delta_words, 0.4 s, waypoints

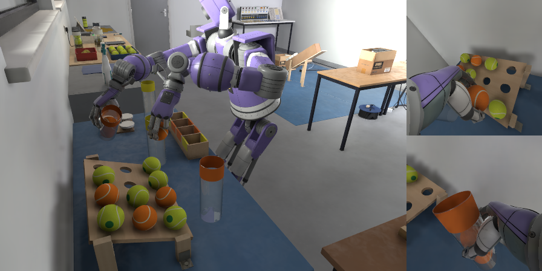R -378 480 1026, 9 99 -13, -85 0 -53, 68, tips 16 4 124, 23 87 125, 6 87 125, -10 43 56. L -147 415 832, -17 97 15, 25 -11 96, 58, tips 15 -9 124, 24 -82 125, 6 -82 125, -10 -43 56. Base. Camera 668, 0 46 89, 100 0 0

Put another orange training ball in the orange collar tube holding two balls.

R up 1 tipaway 0 close 15t501533496i499484499m500485497r500500500 L left 43 up 25 away 44 tipaway 3 cw 15 tipleft 7 close 16t501485499i499508500m500508499r500500500
